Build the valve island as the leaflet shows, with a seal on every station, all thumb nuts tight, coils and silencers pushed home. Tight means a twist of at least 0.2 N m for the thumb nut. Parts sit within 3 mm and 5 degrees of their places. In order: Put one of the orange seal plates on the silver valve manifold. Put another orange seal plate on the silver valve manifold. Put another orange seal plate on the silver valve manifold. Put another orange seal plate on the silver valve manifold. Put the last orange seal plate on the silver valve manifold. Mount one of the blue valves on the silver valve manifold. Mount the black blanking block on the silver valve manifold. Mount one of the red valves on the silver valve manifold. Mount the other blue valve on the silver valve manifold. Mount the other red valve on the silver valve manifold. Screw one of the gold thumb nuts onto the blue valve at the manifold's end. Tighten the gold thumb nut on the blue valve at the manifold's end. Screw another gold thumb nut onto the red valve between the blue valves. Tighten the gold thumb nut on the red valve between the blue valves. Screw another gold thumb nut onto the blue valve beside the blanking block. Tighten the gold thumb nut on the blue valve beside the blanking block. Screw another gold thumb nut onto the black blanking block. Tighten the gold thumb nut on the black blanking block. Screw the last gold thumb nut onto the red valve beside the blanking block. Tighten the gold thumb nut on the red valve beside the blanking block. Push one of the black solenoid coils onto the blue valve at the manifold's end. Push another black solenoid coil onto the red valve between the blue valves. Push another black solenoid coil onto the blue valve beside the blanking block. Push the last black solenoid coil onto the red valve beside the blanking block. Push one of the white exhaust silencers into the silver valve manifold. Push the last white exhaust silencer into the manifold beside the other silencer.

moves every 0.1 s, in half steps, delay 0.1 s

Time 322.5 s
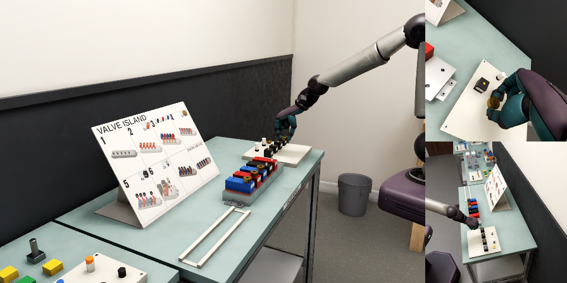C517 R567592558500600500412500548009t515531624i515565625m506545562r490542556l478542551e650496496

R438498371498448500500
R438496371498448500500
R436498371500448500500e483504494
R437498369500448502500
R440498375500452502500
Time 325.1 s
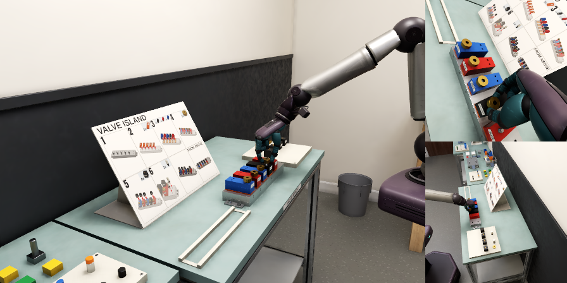C517 R542596509500600497402499483009t515531624i515565625m506545562r490542556l478542551e642499497

hold
hold
R504500499500530500500
R504502499500558498500
R504500499500578498500
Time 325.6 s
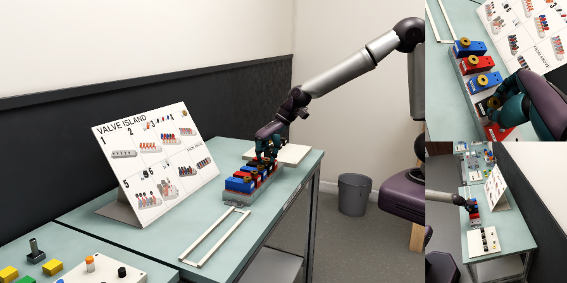C517 R542596509500600497400500494009t515531624i515565625m506545562r490542556l478542551e642499495

R502500498500582498500
R502500500500582498500
R502500500500578500500t501508498i501491498e485512395
R502498500502556500500t500502500i500497500
R502496500502532500500t500499500i500501500
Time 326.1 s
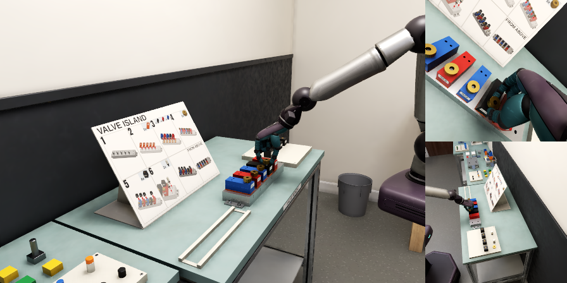C517 R542596509500600497411501545010t514531624i515566625m506545562r490542556l478542551e641499477

Rt500498500i500502500
hold
Ri500501500
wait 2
R501498496i500499500
R493494484502500500500
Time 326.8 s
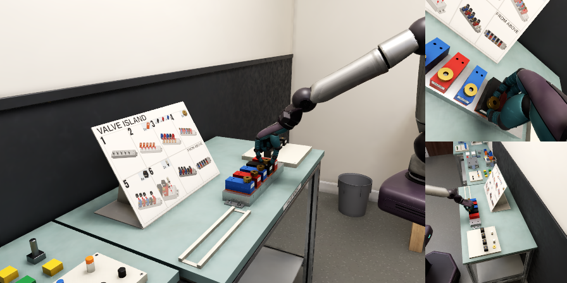C517 R542596509500600497413501550013t514529624i515568625m506545562r490542556l478542551e640500475

R491492474504500501500
R511492478
R536496493504500501500t501498500m500499502r500499502l500499501
R549496522m500498507r500500504l500499504
R546500544r500499504l500499503
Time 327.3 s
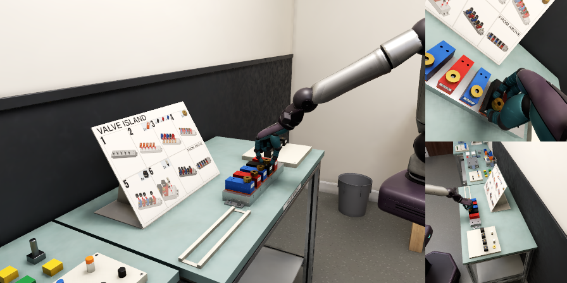C517 R542595506499600499413500550014t514528624i515569626m506545563r490542557l478542551e642500472

R524500554500502498500t500499500m500500505r500500503
R494500542i500487498r500500502l500500502
R456498516r500500502l501499502
R437500489i500499500m500500502r500500502l501498503
R440500465i500502500r500500502l501499503
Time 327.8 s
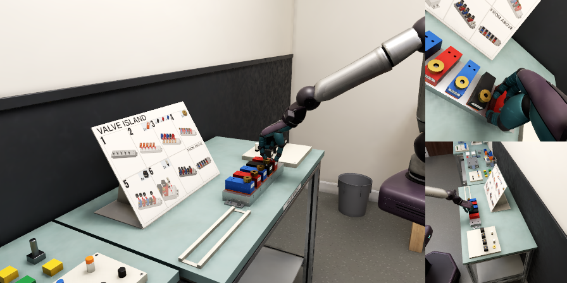C517 R545595513500600500413500550013t515527624i515566625m506544569r490541561l478540555e642499476

R455498450m500500502r500500502
R483498445t507505500i500501500m500500502r500500502
R511498455t510511499m500500502l500500501
R546498485m500500502r500499501
R567498510t500501500r500499501l500500501
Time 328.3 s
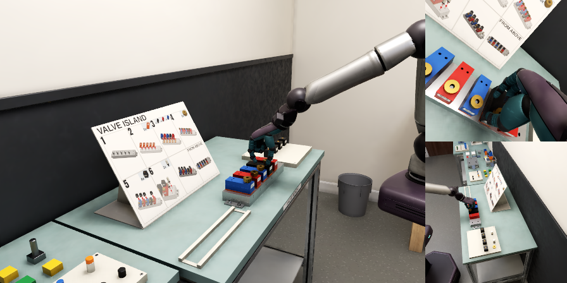C517 R537595505500600500413500550016t515525624i515568625m506543572r490541565l479539558e637501471

R566498536m500500501
R551498549
R525502558i499493499
R495500544i499487499
R458498516i500493499
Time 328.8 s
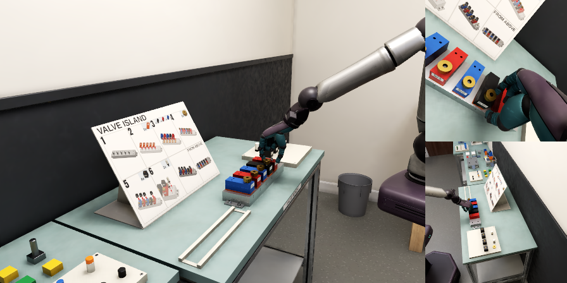C517 R547595511499600500413500550017t516526624i515572626m507543574r490540565l479539559e645498475

R437500489i500499500
R438500465i500501500
R455498452r500500501
R483498445i500501500e493510466
R511498455t508512499
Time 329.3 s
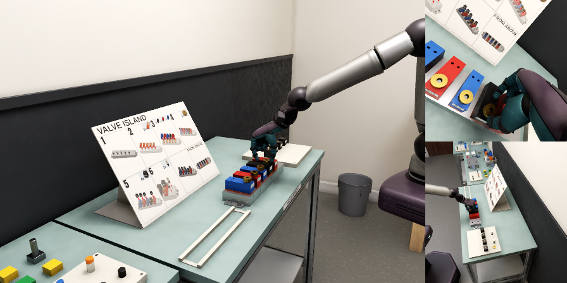C517 R538595510501600500414501550024t509516625i515567625m507543574r490540566l479539559e637501474

R546498485
R567498512t500502500
R566498536t499499500
R551500549
R525502556i499493499
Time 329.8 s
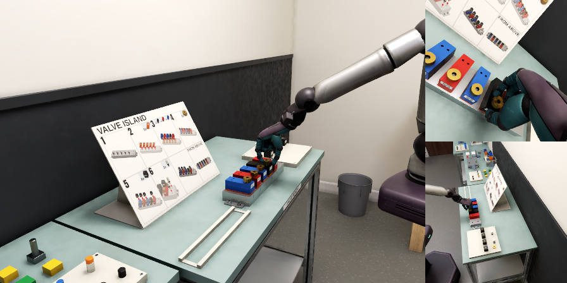C517 R544595506499600500413499550017t516527624i516574626m507543574r490540566l479539559e643499472

R494500542i500488498
R456498514
R437498489i500499500
R440500465
R455498452
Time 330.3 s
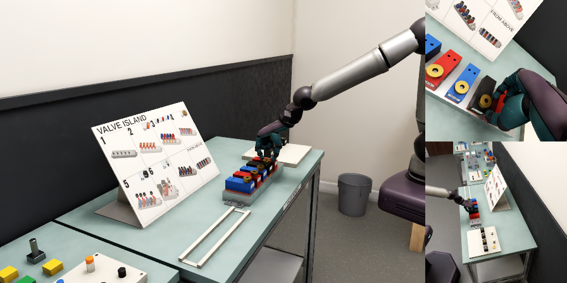C517 R542595513500600500414500550014t515526624i515567625m507543574r490540566l479539559e640500475

R483498445
R509498455t508511500
R546498483t504508499
R567498512t501502500
R566498536t499499500
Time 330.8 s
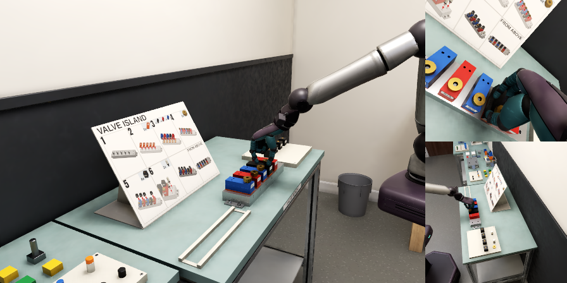C517 R539595504500600500414500550014t516527624i515568625m507543574r490540566l479539559e639501471

R551500549
R525502556
R494500542i500488498
R456498516i500495499
R437500489i500499500
